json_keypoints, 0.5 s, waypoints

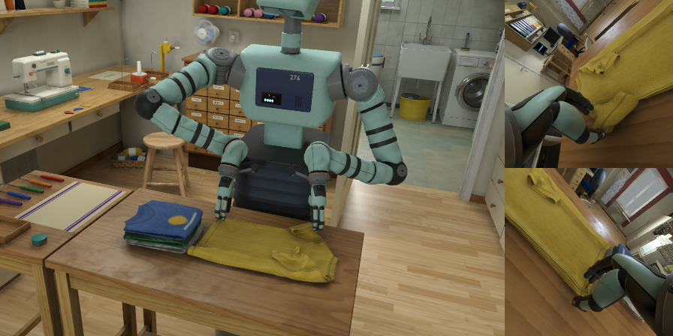R 344 -106 24, 0 0 -100, 100 -3 0, 36, tips 12 15 105, 18 64 106, 4 63 105. L 338 170 43, 0 0 -100, -94 -34 0, 37, tips 12 -14 105, 18 -64 105, 4 -64 105. Base. Camera 1459 247 689, -89 -22 -40, -26 96 5
{"right": {"points": [343.7, -105.8, 143.9, 315.6, -104.7, 23.9, 371.8, -106.4, 23.9], "thumb": [12.5, 14.7, 104.6], "index": [17.6, 63.6, 105.6], "middle": [3.5, 63.5, 105.1]}, "left": {"points": [338.3, 169.5, 163.1, 311.8, 159.9, 43.1, 365.0, 179.4, 43.2], "thumb": [12.5, -14.4, 104.6], "index": [17.5, -63.6, 105.3], "middle": [3.7, -63.7, 105.4]}, "base": [0.0, 0.0, 0.000]}

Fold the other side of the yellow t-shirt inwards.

{"right": {"points": [340.6, -105.3, 132.6, 315.7, -104.3, 11.9, 372.0, -106.0, 13.4], "index": [17.6, 62.9, 106.2], "middle": [3.6, 63.3, 105.0]}, "left": {"points": [338.0, 169.8, 150.3, 311.4, 160.1, 30.3, 364.8, 179.7, 30.4], "thumb": [12.4, -14.5, 104.6], "index": [17.4, -64.1, 105.5], "middle": [3.8, -64.1, 105.6]}}
